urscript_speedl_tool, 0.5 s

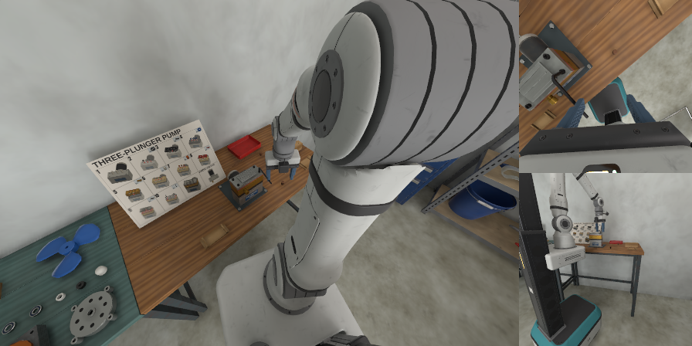R 78 510 424, 2 100 3, 100 -2 7, 77. Base. Head -20 49. Camera 1484, 0 75 66, 100 0 0

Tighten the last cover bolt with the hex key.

speedl(in_tool([-0.009, -0.016, 0.000, 0.00, 0.01, 0.16]), a=5)
rq_move(70)
set_base([0.000, 0.000, 0.000])
set_head([0.00, 0.00])
